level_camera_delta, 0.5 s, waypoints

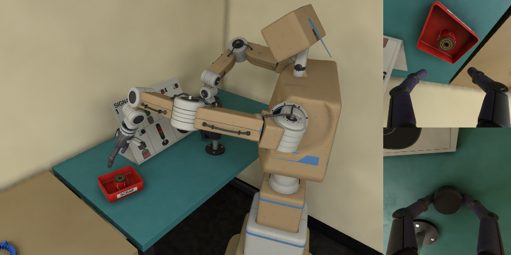R 76 853 1382, 0 100 0, 73 0 69, 54, tips 0 -35 146, 0 36 147. L -299 717 988, -41 90 14, -34 0 -94, 80, tips 0 49 146, 0 -48 146. Base. Camera 871, -1 51 86, 100 1 0

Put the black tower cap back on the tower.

R500436499500490500481t500517496i500476494 L500500500500500500501t500500500i500500500 B500500500
